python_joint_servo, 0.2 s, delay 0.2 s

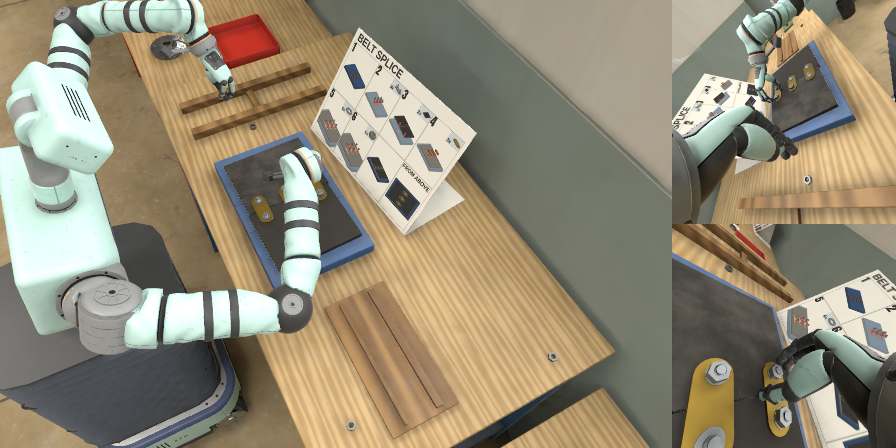R joints 82 38 -51 93 86 -76 39, 588 15 908, 6 7 -100, 63 77 9, 38, tips 16 9 106, 18 60 105, 4 59 105. L joints 71 95 -41 112 144 -79 -6, 471 271 1004, -1 1 -100, -42 91 1, 0, tips 11 -49 99, 17 -33 102, 4 -37 102. Torso joints 159. Base. Camera 290 -717 1887, 25 50 -83, 90 -44 0
right.servo_j([1.426, 0.660, -0.886, 1.623, 1.494, -1.328, 0.672])
right.gripper.move(0.038)
right.move_thumb(0.016, 0.009, 0.106)
right.move_index(0.018, 0.060, 0.105)
right.move_middle(0.004, 0.059, 0.105)
left.servo_j([1.245, 1.660, -0.707, 1.953, 2.511, -1.378, -0.106])
left.gripper.move(0.000)
left.move_thumb(0.011, -0.049, 0.099)
left.move_index(0.017, -0.033, 0.102)
left.move_middle(0.004, -0.037, 0.102)
torso.move(0.159)
base.move(0.000, 0.000, 0.000)

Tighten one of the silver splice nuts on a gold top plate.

right.servo_j([1.417, 0.634, -0.837, 1.501, 1.722, -1.315, 0.257])
right.gripper.move(0.020)
right.move_thumb(0.012, 0.022, 0.103)
right.move_index(0.017, 0.059, 0.106)
left.servo_j([1.243, 1.658, -0.709, 1.949, 2.510, -1.378, -0.109])
left.move_thumb(0.014, -0.049, 0.098)
left.move_index(0.016, -0.031, 0.101)
